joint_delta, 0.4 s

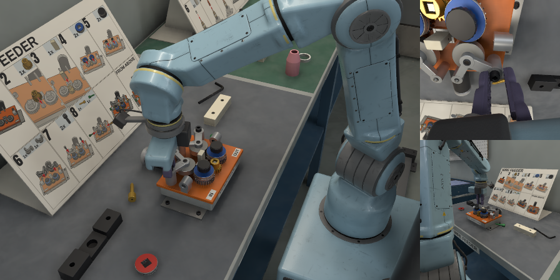R joints -67 14 -40 107 -10 74 167, 408 236 85, 0 0 -100, -28 96 0, 17. Torso joints 356. Camera 63 773 698, 33 -68 -66, -91 -41 -3

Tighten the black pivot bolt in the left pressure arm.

R513500514498497499440510
